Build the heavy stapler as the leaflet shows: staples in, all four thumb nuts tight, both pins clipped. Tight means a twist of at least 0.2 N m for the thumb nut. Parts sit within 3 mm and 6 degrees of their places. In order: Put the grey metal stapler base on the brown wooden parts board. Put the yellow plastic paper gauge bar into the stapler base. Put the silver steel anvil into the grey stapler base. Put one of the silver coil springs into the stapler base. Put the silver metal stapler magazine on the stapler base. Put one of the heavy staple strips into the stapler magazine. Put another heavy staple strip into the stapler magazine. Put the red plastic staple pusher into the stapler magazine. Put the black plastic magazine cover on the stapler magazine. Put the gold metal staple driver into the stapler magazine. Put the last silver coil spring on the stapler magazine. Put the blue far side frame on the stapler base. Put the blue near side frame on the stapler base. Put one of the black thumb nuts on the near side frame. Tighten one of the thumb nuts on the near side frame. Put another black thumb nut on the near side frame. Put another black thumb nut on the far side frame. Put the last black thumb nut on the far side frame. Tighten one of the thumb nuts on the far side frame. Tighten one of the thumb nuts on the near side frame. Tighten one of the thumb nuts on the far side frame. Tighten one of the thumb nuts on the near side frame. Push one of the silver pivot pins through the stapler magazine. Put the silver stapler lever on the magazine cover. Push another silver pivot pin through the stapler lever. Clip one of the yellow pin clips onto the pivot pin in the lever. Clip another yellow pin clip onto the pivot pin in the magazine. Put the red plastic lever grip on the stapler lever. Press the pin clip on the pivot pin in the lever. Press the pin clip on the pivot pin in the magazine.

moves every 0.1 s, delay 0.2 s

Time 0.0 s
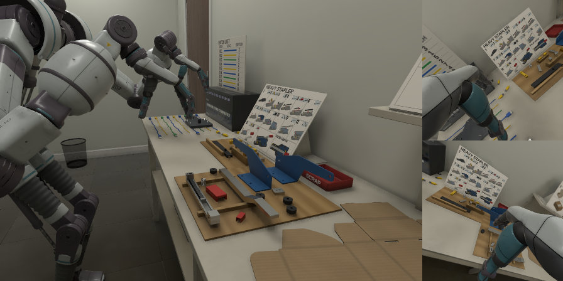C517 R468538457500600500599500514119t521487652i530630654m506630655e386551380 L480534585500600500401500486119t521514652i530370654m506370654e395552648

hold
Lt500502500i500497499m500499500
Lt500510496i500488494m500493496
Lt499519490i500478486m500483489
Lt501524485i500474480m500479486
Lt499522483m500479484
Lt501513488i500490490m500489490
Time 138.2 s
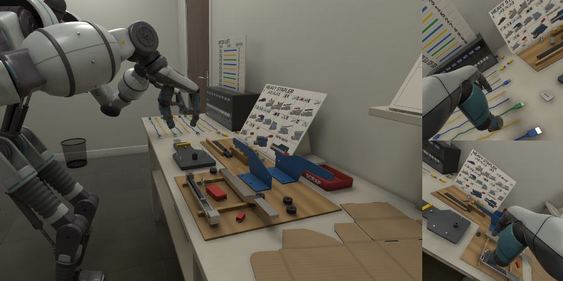C517 R482544449500600500594500535028t522525653i522592655m509554593e380513357 L453563594500600500407500464049t521490653i521394655m509446593e355565653

Lt500518498
Li500491498
hold
hold
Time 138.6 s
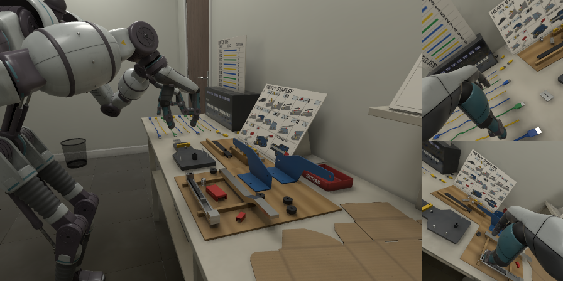C517 R482544449500600500594500535028t522525653i522592655m509554593e380513357 L453563594500600500407500464080t521510653i521373653m509446593e355565653

Lt500501500
hold
hold
hold
hold
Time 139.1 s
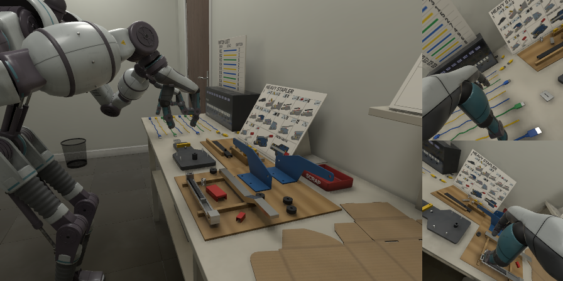C517 R482544449500600500594500535028t522525653i522592655m509554593e380513357 L453563594500600500407500464085t521514652i521371653m509446593e355565653

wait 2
L501502496t500498500i500508502
L503504491t500495501i500512502
L505507483500499500500t500492501i500514501
L507510476500498500500t500491501i500512500
L509513469500498500500t500490501i500510500
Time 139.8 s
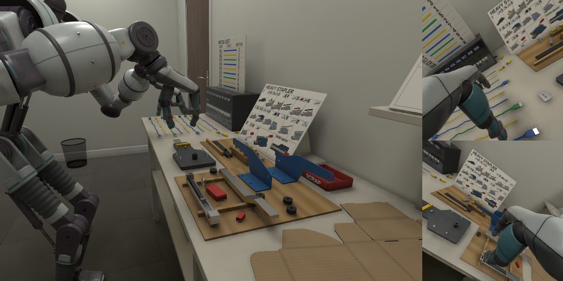C517 R482543449500600500594500535028t522525653i522592655m509554593e380513357 L454564592500600500407500464077t521510652i521380655m509446593e356566652

L510514465500498500500t500489500i500510499
L510515464500498500500t500489500i500511494e520514472
L509515464500497500500t500489500i502511488
L509516465t500491498i503510484
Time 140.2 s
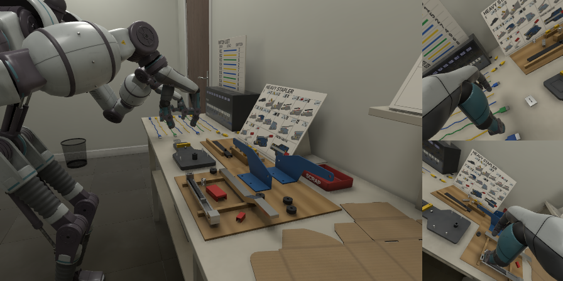C517 R482544449500600500594500535028t522525653i522592655m509554593e381513357 L457569579500600500408500462057t521498653i521394654m509446593e363572642

L508517465500498500500t501490492i503509487
L508517469500498500500t502489485i501503492
L507518474499498500500t502490482i500503497e508508480
L505519484t501492487i500502499
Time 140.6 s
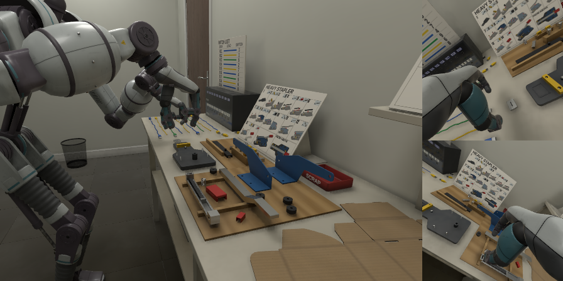C517 R482544449500600500594500535028t522525653i522592655m509554593e380513357 L461576565500600500409500458037t522484649i524408637m509446593e370578630

L502519493t500496493
L500518498t500497498
L500516499
L500511499t500502502i500501500
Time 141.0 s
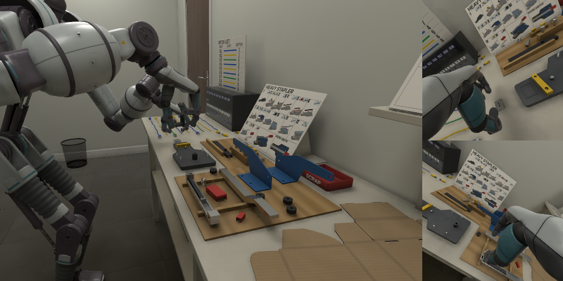C517 R482544449500600500594500535028t522525653i522592655m509554593e380513357 L462583559499600500410499457026t524475633i525411635m509446593e371580625

L500507500t501498499i501504499m500500498
Lt500499500i500501500m500499500
Lt500498499i500499500
L501500500m500500501
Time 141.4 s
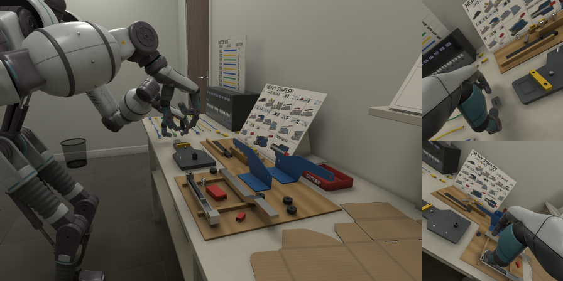C517 R482544449500600500594500535028t522525653i522592655m509554593e380513357 L462588558500600500410499457024t524474634i525413635m509446592e368581625

hold
hold
L500501500
L500503500
L501506500500501500500
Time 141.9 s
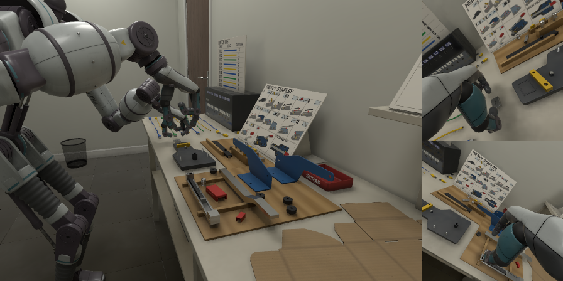C517 R482544449500600500594500535028t522525653i522592655m509554593e380513357 L462588559500600500410500457024t524473633i525411635m509446593e367581625

L501509500
L501509500500501500500
L501508500500501500500
L501506500
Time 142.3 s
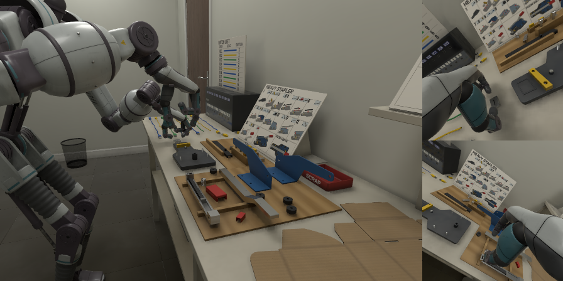C517 R482544449500600500594500535028t522525653i522592655m509554593e380513357 L463590559500600500409500458024t524473633i525411635m509446593e366581625

L500506500
L500505500
L500504500e499498504
L500503500
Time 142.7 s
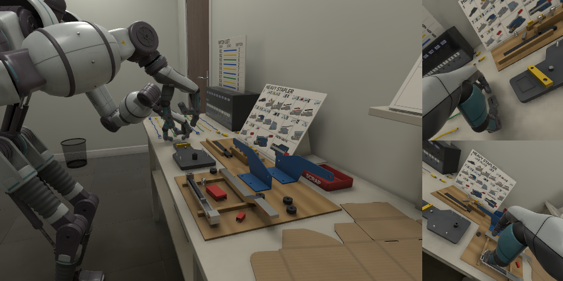C517 R482544449500600500594500535028t522525653i522592655m509554593e380513357 L463593558500600500409499459024t524473633i525411635m509446593e365582625

hold
hold
hold
Lt500498500i500501500
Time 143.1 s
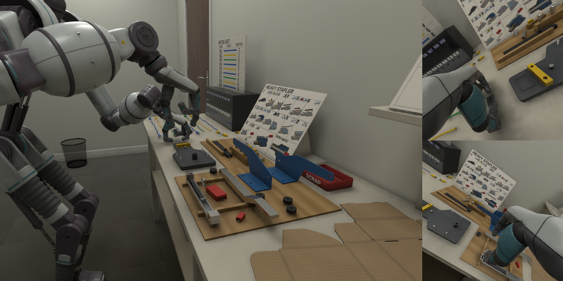C517 R482544449500600500594500535028t522525653i522592655m509554593e380513357 L463594559500600500409500459024t524473633i525411635m509446593e365581626

Lt500495500i500505500
hold
Li501505500
Lt500498500i501505500
Li501505500
Lt500498500i500505500
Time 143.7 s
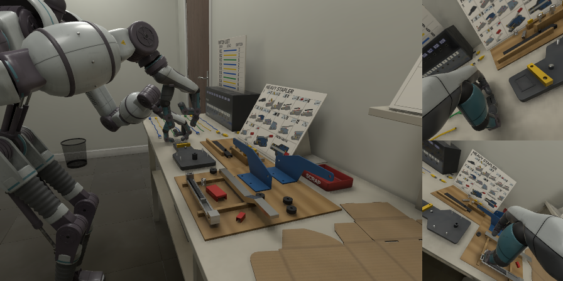C517 R482544449500600500594500535028t522525653i522592655m509554593e380513357 L463594558500600500409500459017t524468633i525416635m509446593e365581626

Lt500497500i499500500
Lt500500499i500501499
L500501500t500498499i500503499m500500497
Lm500501496
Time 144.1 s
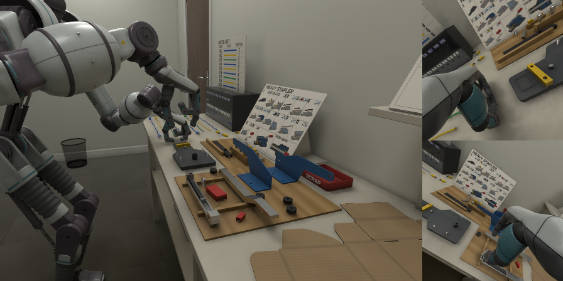C517 R482544449500600500594500535028t522525653i522592655m509554593e380513357 L463594558500600500409500459014t524467634i526420635m509446593e365581626

Lt501497499i501504499
Lt501496499i501504499m500500496
Lt500496499i501505499m500500496
Lm500500496
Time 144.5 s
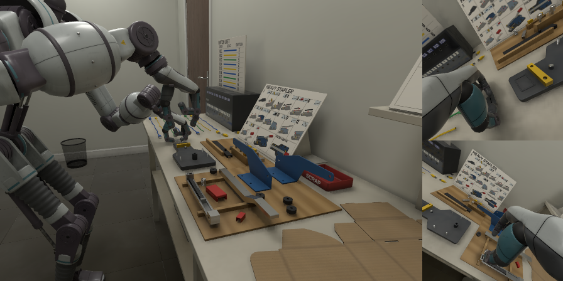C517 R482544449500600500594500535028t522525653i522592655m509554593e380513357 L463594558500600500409500459012t524466633i526420635m509446589e365581626

Lm500500496
L500500500
L500499500m500500496
L500497500
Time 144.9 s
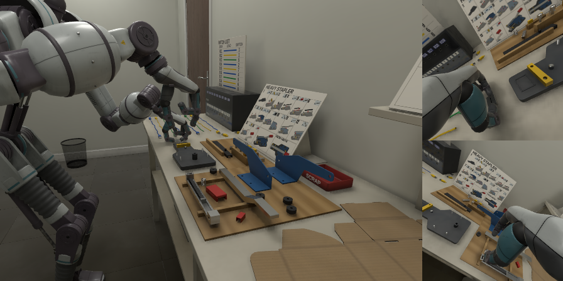C517 R482544449500600500594500535028t522525653i522592655m509554593e380513357 L463594558500600500409500459012t524466633i526421635m509446585e365581626

L500495500m500499497
L500492500
L500491500
L500491500m500499498
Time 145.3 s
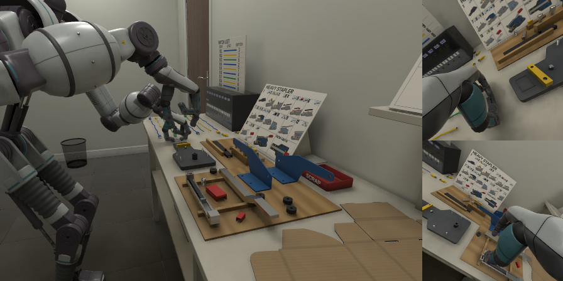C517 R482544449500600500594500535028t522525653i522592655m509554593e380513357 L463593558500600500409499459012t524466633i526421636m509446581e365581626

L500491500
L500491500
L500492500
L500494500
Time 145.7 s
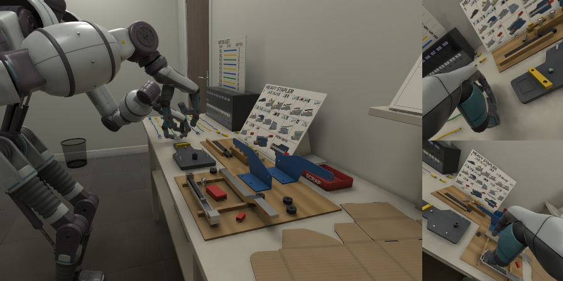C517 R482544449500600500594500535028t522525653i522592655m509554593e380513357 L463590558500600500409500459013t524466633i526421636m509445579e367581626

L500496500
L500497500
hold
hold
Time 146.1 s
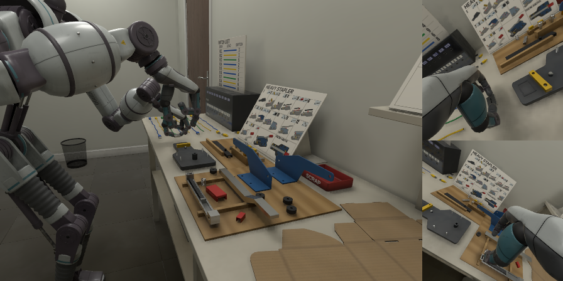C517 R482544449500600500594500535028t522525653i522592655m509554593e380513357 L463587558500600500409500459013t524466634i526421636m509444578e368581625

hold
L501500497
L503500493500501500500
L505500486
L507500480500502500500
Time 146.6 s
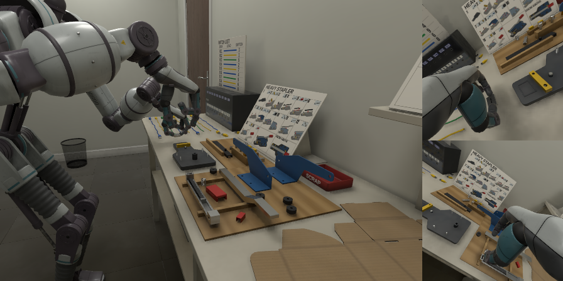C517 R482544449500600500594500535028t522525653i522592655m509554593e380513357 L463586558500600500409500459013t524466634i526421636m509444578e369581625

L509500476e516503484
L510500475500502499500
L509501474500502499500
L508501475500502500500
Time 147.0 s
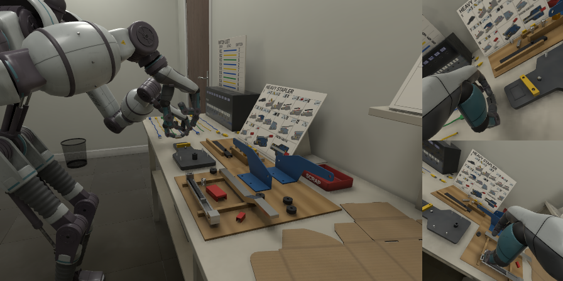C517 R482544449500600500594500535028t522525653i522592655m509554593e380513357 L466587551500600500408500461013t524466634i526421636m509444578e373582620

L507500480
L506501485500501500500
L504502490
L503502492
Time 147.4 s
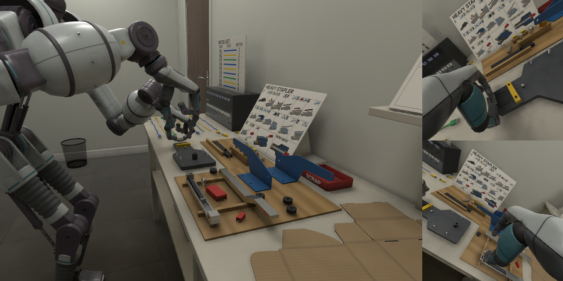C517 R482544449500600500594500535028t522525653i522592655m509554593e380513357 L469587541500600500407500463013t524466634i526421636m509444578e379583612

L503502493e505500497
L503502493
L502501495
L501501497t501496499i501506498
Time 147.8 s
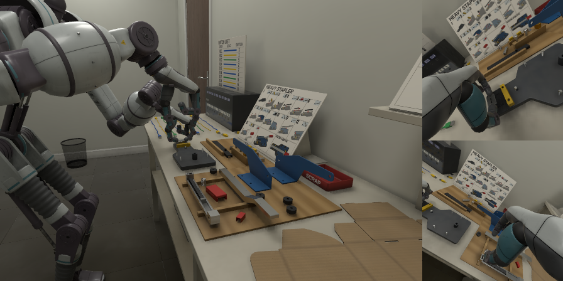C517 R482544449500600500594500535028t522525653i522592655m509554593e380513357 L470588537500600500407500463013t524466634i526421636m509444578e381583609

L500501499
hold
hold
hold
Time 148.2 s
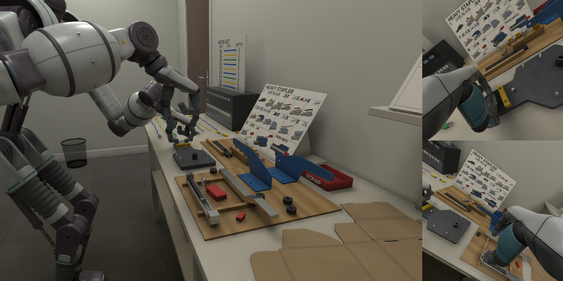C517 R482543449500600500594500535028t522525653i522592655m509554593e380513357 L471588536500600500407500463013t524466634i526421636m509444578e382583608

L500502499
hold
L500503500
hold
hold
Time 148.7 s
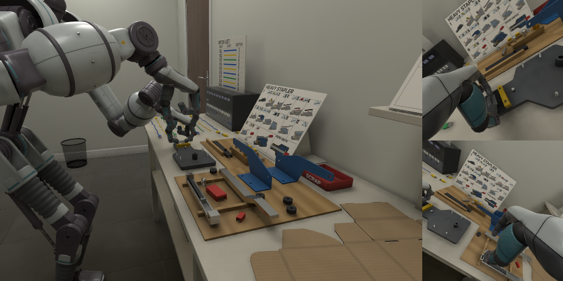C517 R482544449500600500594500535028t522525653i522592655m509554593e380513357 L471588536500600500407500463013t524466633i526421636m509444578e382583608

L500503500
hold
hold
Lt500498500i500503499
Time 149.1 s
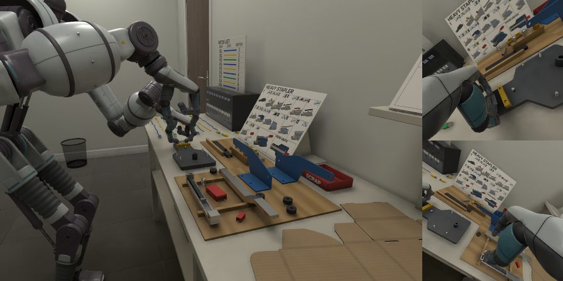C517 R482544449500600500594500535028t522525653i522592655m509554593e380513357 L471588536500600500407500463013t524466633i526421636m509444578e382583608

Lt500500501i500501500
Lt500501500i500499500
hold
Lt500502500i500499500
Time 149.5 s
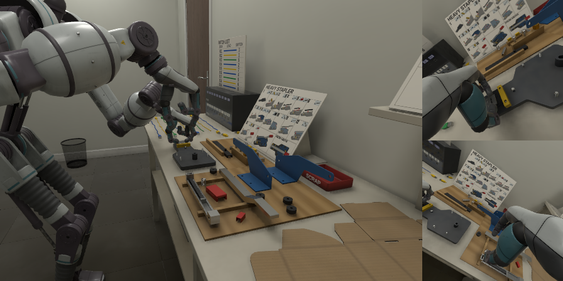C517 R482544449500600500594500535028t522525653i522592655m509554593e380513357 L471588536500600500407500463013t524465633i526421636m509444578e382584608

Lt500502500i500499499
Lt500507502i499494500m500500501
Lt500510501i498489499m500501507
Lt500507500m500502509
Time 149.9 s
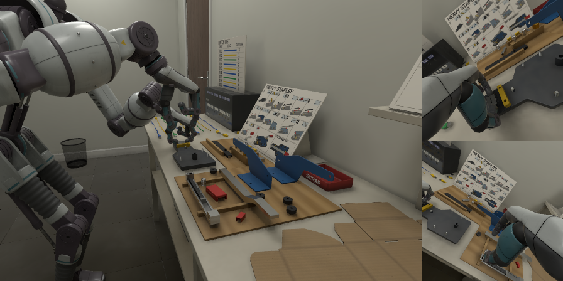C517 R482544449500600500594500535028t522525653i522592655m509554593e380513357 L471589536500600500407500463016t524468633i526419636m509444578e381584608

Lt500502499i499496499m500502509
Lt500498499m500500507
Lm500499506
Li500501500
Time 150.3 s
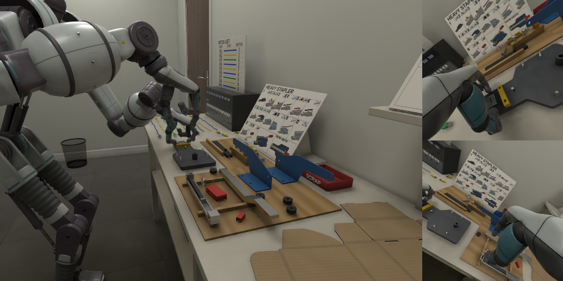C517 R482543449500600500594500535028t522525653i522592655m509554593e380513357 L471589536500600500407500463027t524475633i525409635m509447588e381584608

hold
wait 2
L500497500
L500493500
L500487500
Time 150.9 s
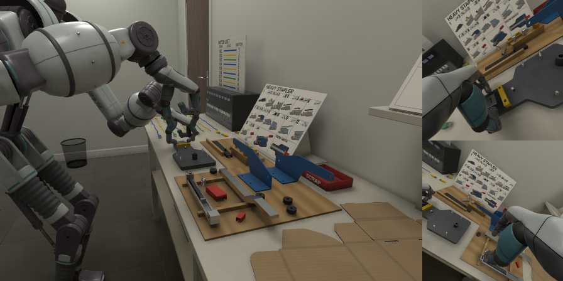C517 R482544449500600500594500535028t522525653i522592655m509554593e380513357 L471589536500600500407500463025t524474633i525410635m509445592e381584608

L500483500
L503479501
L508477503
L516477507e521490500
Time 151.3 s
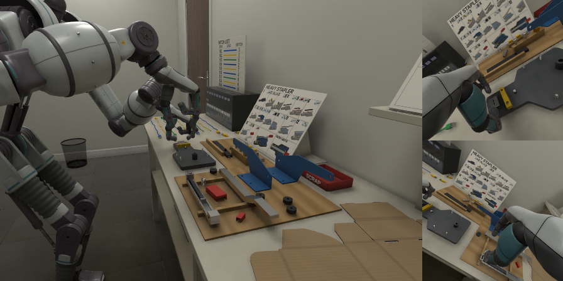C517 R482544449500600500594500535028t522525653i522592655m509554593e380513357 L471584536500600500407500463025t524474633i525410635m509445593e383583607

L523480510
L526482511
L524483509
L518486506
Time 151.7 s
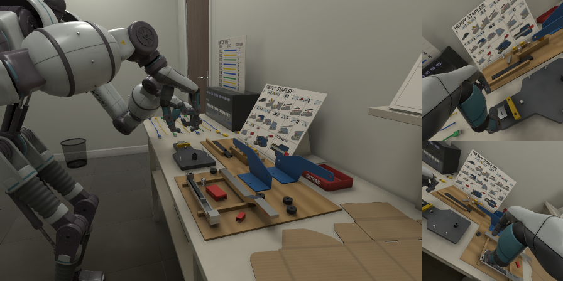C517 R482543449500600500594500535028t522525653i522592655m509554593e380513357 L477575538500600500407500463025t524474633i525410635m509445593e391580607

L512490504
L505495502
hold
hold
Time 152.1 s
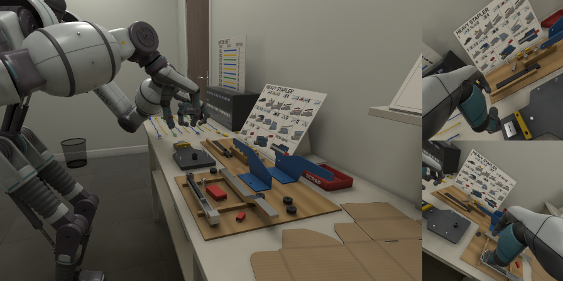C517 R482544449500600500594500535028t522525653i522592655m509554593e380513357 L484570541500600500407500463025t524474633i525410635m509445593e397577606

hold
Lt500500502i499499503
Lt501506510i498491512
Lt501520518i497476518
Lt501531518i498468515
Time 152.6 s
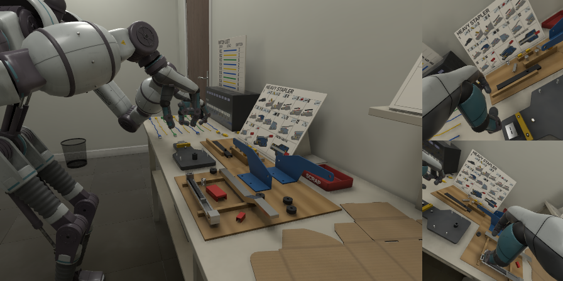C517 R482544449500600500594500535028t522525653i522592655m509554593e380513357 L485569541500600500407500463026t524474634i524410637m509445593e397576606

Lt498533509i499474506
Lt497521501
Lt497509499i500493499
Lt498504499
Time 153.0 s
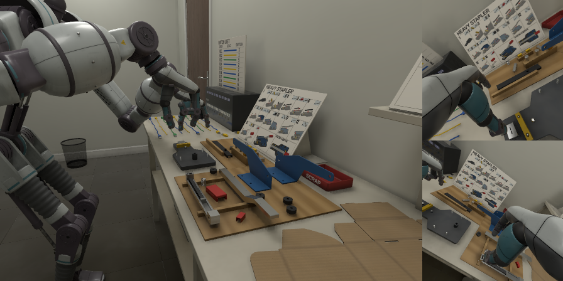C517 R482544449500600500594500535028t522525653i522592655m509554593e380513357 L485569541500600500407500463077t524507653i521376654m509445593e397576606

hold
Li500499500
hold
hold
hold
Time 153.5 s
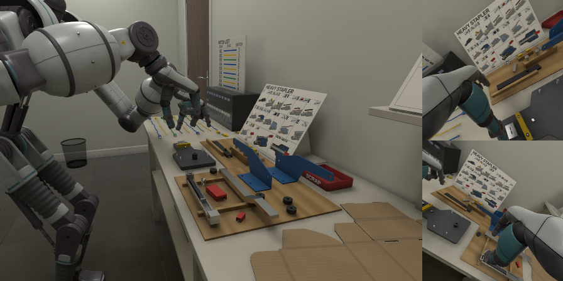C517 R482544449500600500594500535028t522525653i522592655m509554593e380513357 L485569541500600500407500463086t521514652i521370652m509445593e397576606

L500500499t500498501i500503501
L499501499t500496501i500505501
L497502498i500504501
L496503498t500494501i500504501
L495504498t500494501i500505501
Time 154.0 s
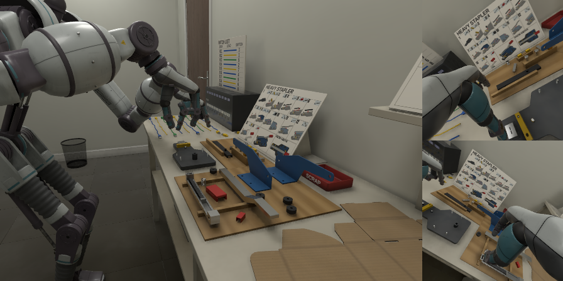C517 R482544449500600500594500535028t522525653i522592655m509554593e380513357 L485569541500600500407500463083t521512652i521373654m509445593e397577606

L493505498i500508501
L491506497i500506500
L490506496500501500500i500504500
L489507495i500504500e493502503
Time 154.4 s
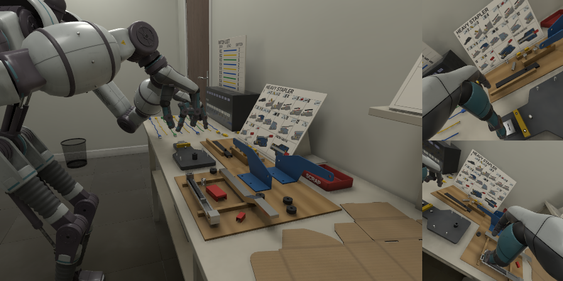C517 R482544449500600500594500535028t522525653i522592655m509554593e380513357 L483571540500600500407500463073t521506653i522380655m509445593e395578606

L488508495t500503499i500505500
L488509495t500506499
L488510495i500504500
L489508496i500504500
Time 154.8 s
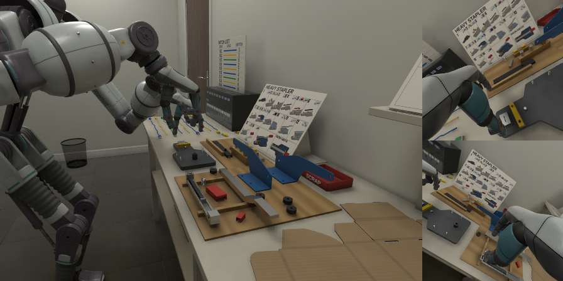C517 R482543449500600500594500535028t522525653i522592655m509554593e380513357 L478574538500600500407500464069t521505654i522386655m509445593e392579607

L489507497t500501500i500505500
L491506498i500504500
L492505498i500505500
L494504498i500505500
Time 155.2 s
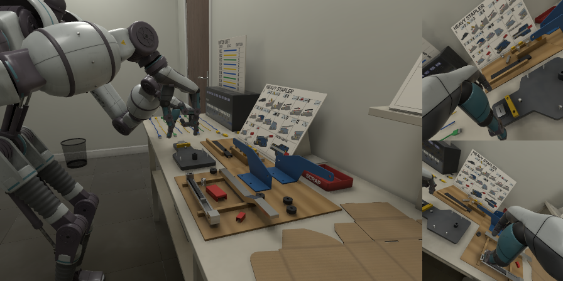C517 R482544449500600500594500535028t522525653i522592655m509554593e380513357 L473577537500600500407500464071t521510653i522391655m509445593e388581607

L495503498500501500500
L496502499i500505500
L497502500i500505500
Li500505500
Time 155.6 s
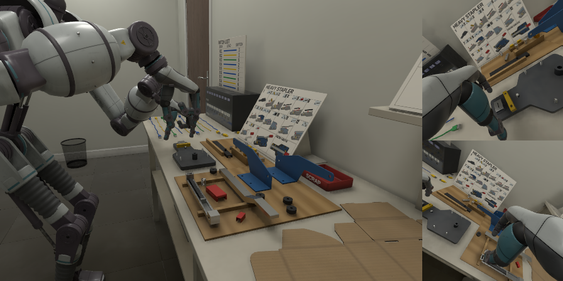C517 R482544449500600500594500535028t522525653i522592655m509554593e380513357 L471579536500600500407500464068t521510653i522397655m509445593e386582607

Li500505500
Li500505500
Li500505500
Li500505500
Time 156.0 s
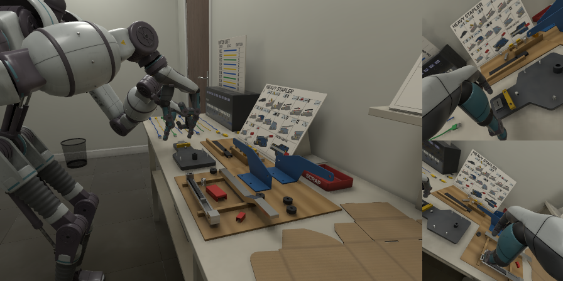C517 R482544449500600500594500535028t522525653i522592655m509554593e380513357 L470579536500600500406500465066t521510653i522403655m509445593e385582607

Li500505500
Li500505500
Li501505500
Li501505500
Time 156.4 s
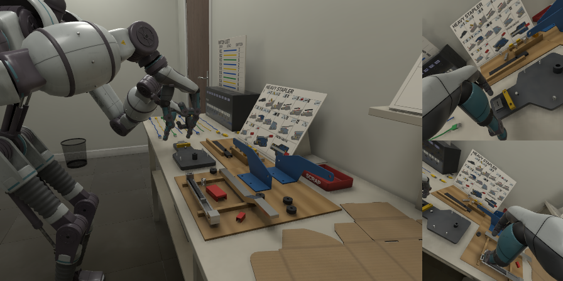C517 R482544449500600500594500535028t522525653i522592655m509554593e380513357 L470579536500600500406500465063t521510653i522409655m509445592e385582607

Li501505500
Li500505500
Li500505500
Li500505500
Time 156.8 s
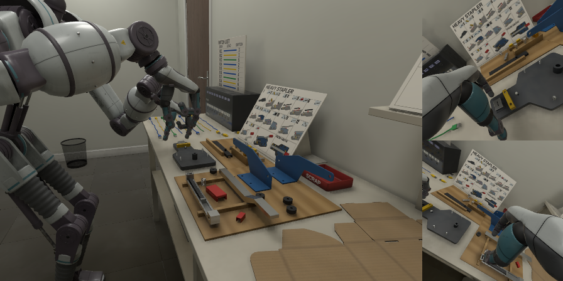C517 R482544449500600500594500535028t522525653i522592655m509554593e380513357 L470579536500600500406500465060t521510653i523415655m509445593e385582607

L500501499i501505500
L500503499i501505500
L500505499i501505500
L500505500i500505500
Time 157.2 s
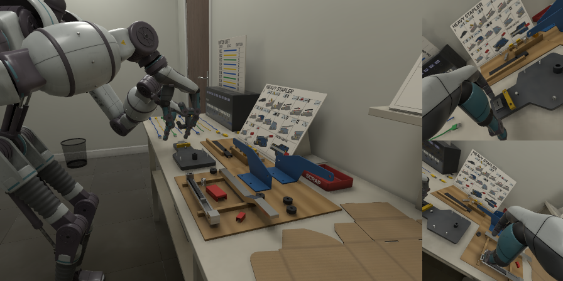C517 R482544449500600500594500535028t522525653i522592655m509554593e380513357 L470579536500600500406500465057t521510653i523420655m509445593e385582607

L500505500i500505500
L500504500i500505500
L500504500i501505500
L501503499i501505500
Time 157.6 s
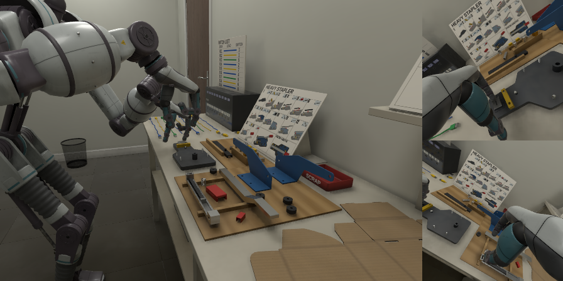C517 R482544449500600500594500535028t522525653i522592655m509554593e380513357 L470581536500600500406500465054t521510653i524426655m509445593e384583607

Li501506500
L500504498t500497501i501503499
L500504498t500493502i501506498m500500498
Lt500490502i501508497m500501496
